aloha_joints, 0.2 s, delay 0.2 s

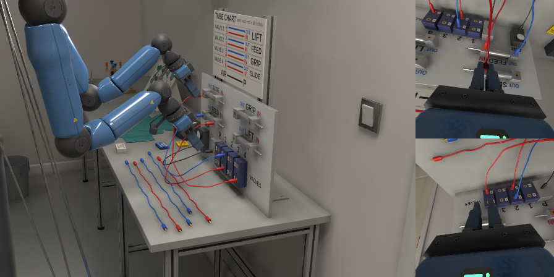R joints -24 3 111 -13 -81 22, 537 -70 212, 57 0 -82, 0 100 0, 18. L joints -6 18 114 -3 -97 4, 613 175 329, 57 0 -82, 0 100 0, 11. Torso joints 820. Base. Camera 29 -1515 734, 34 89 -31, 94 -35 2
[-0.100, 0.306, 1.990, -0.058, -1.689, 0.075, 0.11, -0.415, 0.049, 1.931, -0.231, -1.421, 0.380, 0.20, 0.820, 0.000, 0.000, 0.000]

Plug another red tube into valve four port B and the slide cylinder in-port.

[-0.094, 0.340, 1.868, -0.054, -1.599, 0.075, 0.00, -0.475, -0.109, 2.111, -0.266, -1.451, 0.436, 0.20, 0.821, 0.000, 0.000, 0.000]
